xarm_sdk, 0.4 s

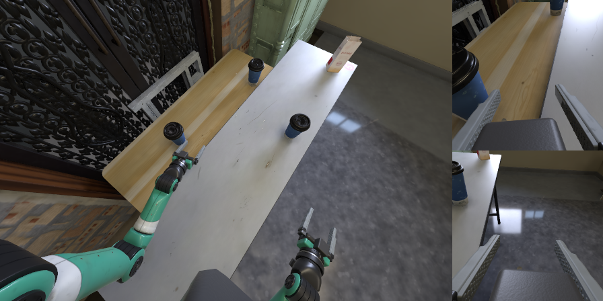R 413 -258 917, 87 -12 -47, -14 -99 0, 80. L 383 327 829, 81 30 -50, 35 -94 1, 80. Base. Camera 245 33 1500, 29 22 -93, 60 -80 0
right.set_servo_cartesian([412.6, -257.7, 917.2, 179.7, -61.8, -7.8])
right.set_gripper_position(850)
left.set_servo_cartesian([382.7, 326.9, 829.3, 179.3, -59.7, 20.8])
left.set_gripper_position(850)
base.move(0.0, 0.0, 0.0)

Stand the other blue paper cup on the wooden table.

right.set_servo_cartesian([412.6, -257.7, 917.1, 179.7, -61.8, -7.8])
left.set_servo_cartesian([431.2, 324.0, 821.3, 179.4, -59.7, 17.7])
